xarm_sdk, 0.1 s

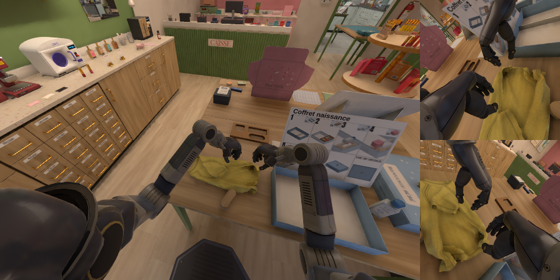R 496 -106 85, -5 10 -99, 83 56 1, 26, tips 15 26 124, 21 68 125, 4 67 126, -13 68 122, -27 70 110. L 499 15 76, -8 -9 -99, -68 73 -1, 26, tips 15 -26 125, 21 -67 125, 4 -67 126, -12 -68 122, -28 -70 109. Base. Head 14 48. Camera 111 19 619, 65 17 -74, 25 -97 0
right.set_servo_cartesian([496.2, -106.1, 84.9, 179.4, -6.6, 123.9])
right.set_gripper_position(231)
right.move_thumb(15.1, 26.3, 124.2)
right.move_index(21.0, 67.6, 125.4)
right.move_middle(4.2, 67.2, 125.6)
right.move_ring(-12.7, 68.0, 121.5)
right.move_little(-27.4, 69.8, 109.6)
left.set_servo_cartesian([499.1, 14.8, 75.9, -179.4, -6.7, -137.0])
left.set_gripper_position(228)
left.move_thumb(15.0, -26.4, 124.7)
left.move_index(20.9, -67.1, 125.4)
left.move_middle(3.7, -67.3, 125.6)
left.move_ring(-12.3, -67.9, 121.7)
left.move_little(-27.7, -69.8, 109.0)
base.move(0.0, 0.0, 0.0)
head.move(14.4, 47.6)

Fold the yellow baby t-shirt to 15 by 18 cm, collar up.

right.set_servo_cartesian([511.1, -100.3, 78.8, 179.8, -7.8, 120.7])
right.set_gripper_position(229)
right.move_thumb(15.2, 26.2, 124.2)
right.move_ring(-12.7, 68.1, 121.5)
right.move_little(-27.4, 70.0, 109.6)
left.set_servo_cartesian([497.0, 15.7, 73.8, -179.7, -7.5, -132.5])
left.move_thumb(15.2, -26.9, 124.8)
left.move_middle(3.7, -66.6, 125.7)
left.move_ring(-12.3, -67.3, 121.6)
left.move_little(-27.7, -70.0, 109.0)
base.move(-0.2, -0.1, 0.0)
